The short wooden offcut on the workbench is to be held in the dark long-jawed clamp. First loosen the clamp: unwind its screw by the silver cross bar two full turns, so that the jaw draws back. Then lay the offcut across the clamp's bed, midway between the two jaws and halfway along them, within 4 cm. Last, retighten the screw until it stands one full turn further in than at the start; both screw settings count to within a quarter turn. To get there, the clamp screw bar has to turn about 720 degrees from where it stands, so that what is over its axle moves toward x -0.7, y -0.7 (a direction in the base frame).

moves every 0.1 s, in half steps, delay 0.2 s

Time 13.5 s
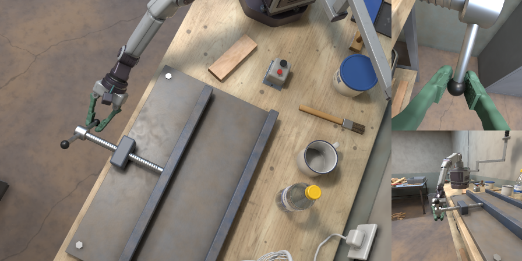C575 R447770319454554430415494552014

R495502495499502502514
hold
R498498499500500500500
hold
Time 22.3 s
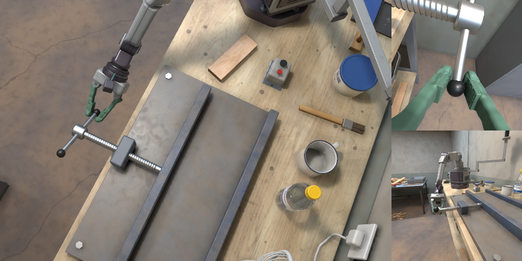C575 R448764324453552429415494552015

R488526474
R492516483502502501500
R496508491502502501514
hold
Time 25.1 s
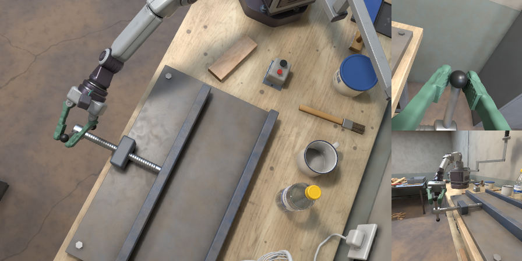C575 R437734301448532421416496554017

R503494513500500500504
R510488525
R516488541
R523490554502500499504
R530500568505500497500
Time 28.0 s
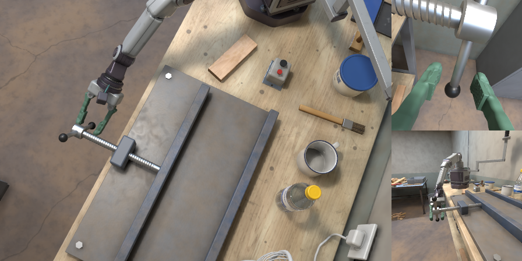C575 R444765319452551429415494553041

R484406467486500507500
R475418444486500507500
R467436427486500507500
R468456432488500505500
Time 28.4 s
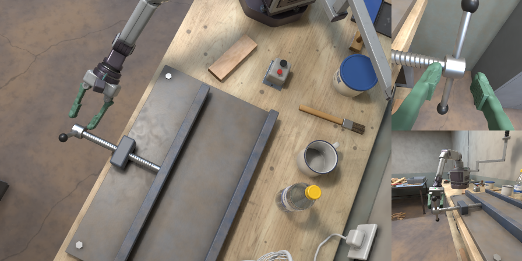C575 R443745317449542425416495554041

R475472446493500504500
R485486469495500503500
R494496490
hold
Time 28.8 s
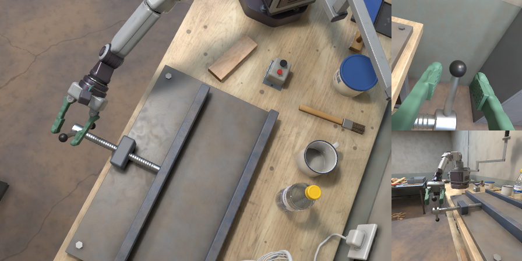C575 R437735303448534421416496554041

R500502500500502500469
hold
hold
hold
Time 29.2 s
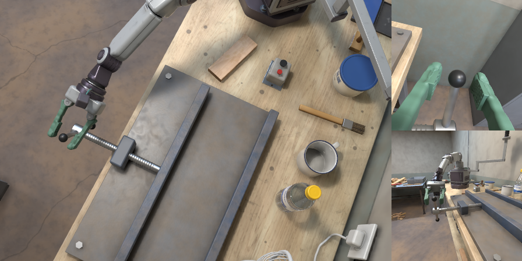C575 R436734302447533421416496554041

hold
hold
hold
R502494509
R509488521500500500504
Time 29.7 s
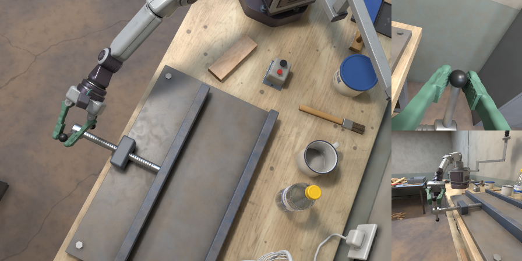C575 R436734302447533421416496554017

R515486537
R520488549
R527496563504500499500
R534512577509500498500
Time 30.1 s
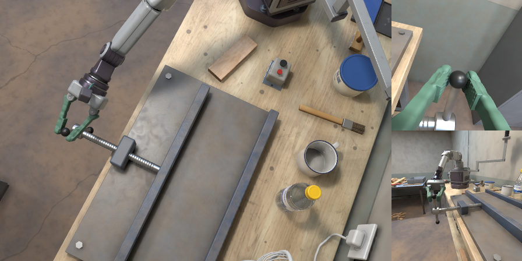C575 R438732306447532421416496554017

R537532580510498494505
R533552573512498493500
R525560556514496493500
R517562538514498495500
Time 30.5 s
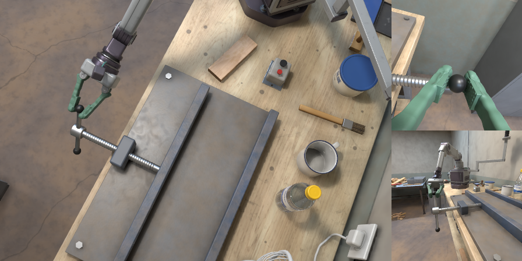C575 R445735321448537423416496555015

R512556526512500495500
R507544514509500496500
R502528507507500498515
R501514504
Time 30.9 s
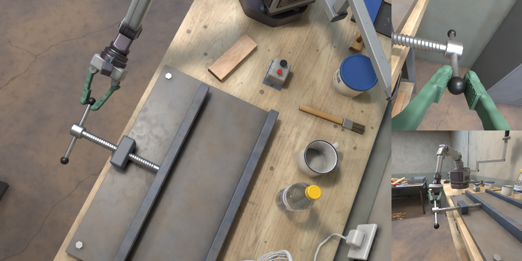C575 R449747328450545426415494553015

hold
hold
hold
hold
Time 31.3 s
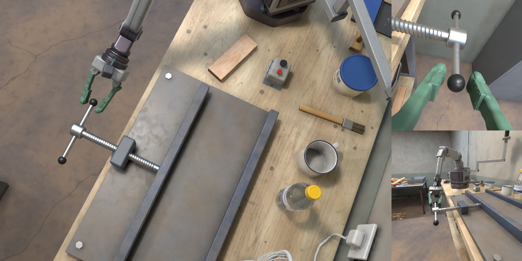C575 R449751330451548427415494553030

hold
R507482512501502496500
R516462527504504493540
R526444542507508487540
R540434552511514480539
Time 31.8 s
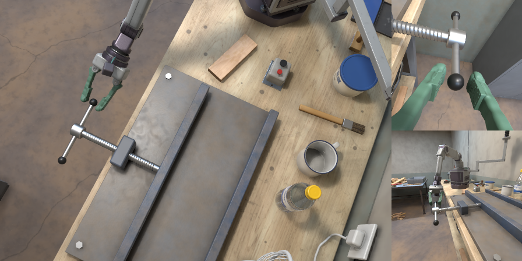C575 R450748331451549428416495554030

R564436554514518477500
R590444552519516474500
R608460547520514472500
R616476538520512472500
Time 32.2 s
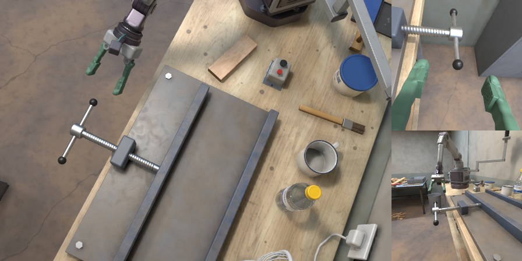C575 R461735342452562438422502562072

R621490534522508473500
R626500533524506473500
R626510533524506473500
R625516535525504474500
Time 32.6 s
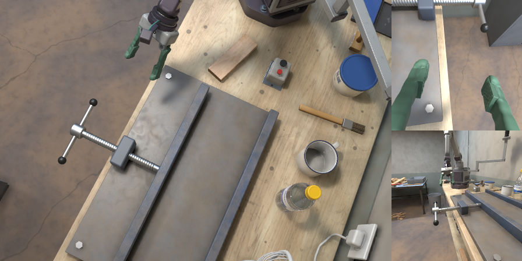C575 R487730350461579452428507569072

R625524537528502472500
R622530538530502473500
R619534541532500473500
R617536543531498475500
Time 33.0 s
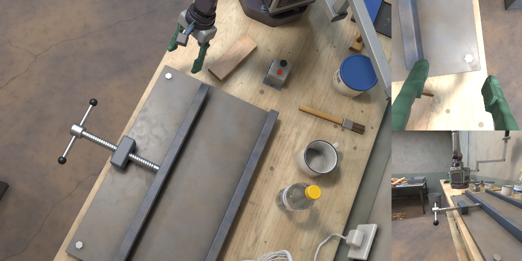C575 R514734357477592469432507573072

R607536542531496477500
R591534538528494480500
R569528528522494485500
R548520521515494489500
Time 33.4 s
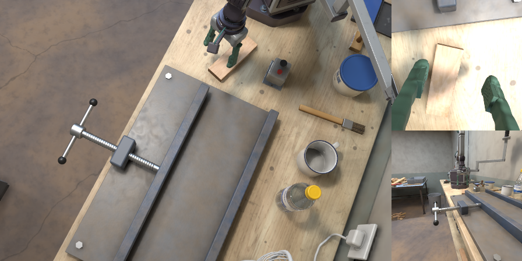C575 R537742365494599491431502573072

R526510511508496494500
hold
hold
R498500499500500500500
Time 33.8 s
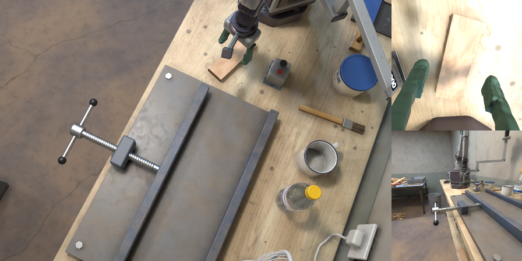C575 R546745369500600500429500570072

hold
hold
R504518507
R509538515
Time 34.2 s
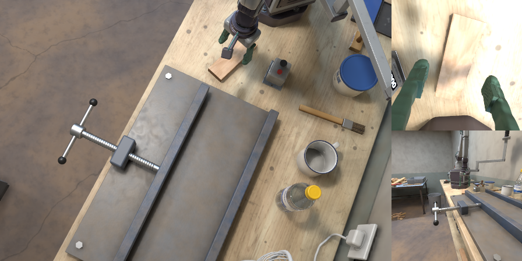C575 R546745369500600500429500570072

R507550512
R504554507500502500500
R501546502
R502532501
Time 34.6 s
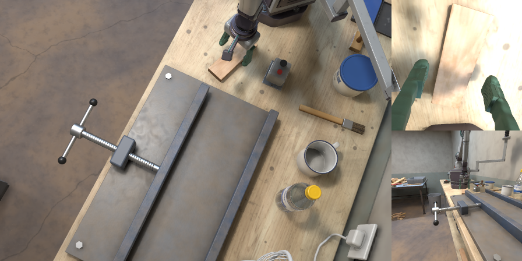C575 R547754371500600500429500570072

R500516500
hold
hold
R500500500500500500469
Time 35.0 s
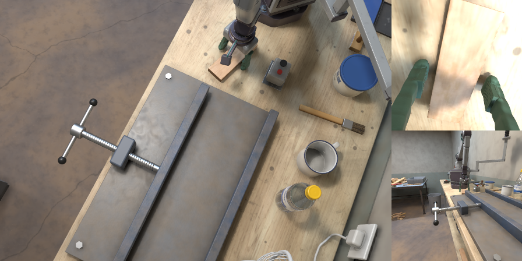C575 R547760371500600500429500571072

hold
hold
hold
hold
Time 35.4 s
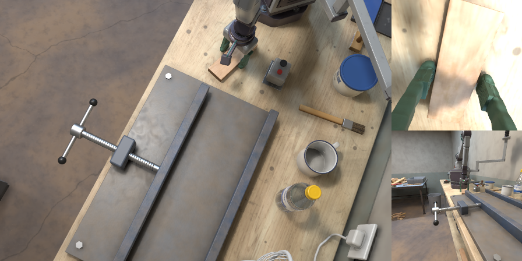C575 R547760371500600500429500571050

hold
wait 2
R501476502498500501500
R498452501495500503500
R483436477485500509500
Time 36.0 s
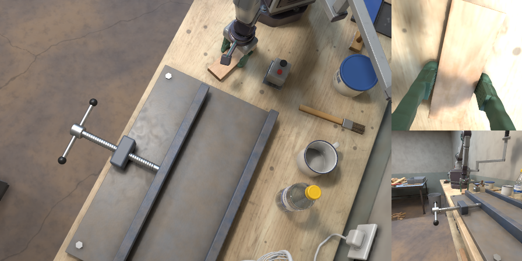C575 R547759371500600500429500571050

R469428451478500513500
R460420432471500517500
R461416428470496519500
R483420452484474514500
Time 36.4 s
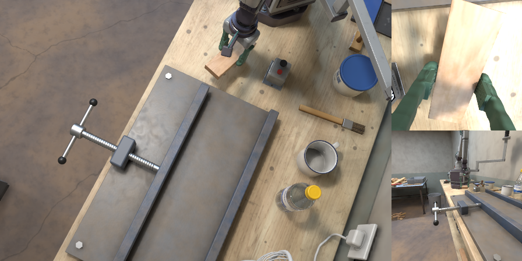C575 R543745365492599488429503571050

R509434480504452509500
R521464491517438505500
R520492480525434500500
R501506447523432500500
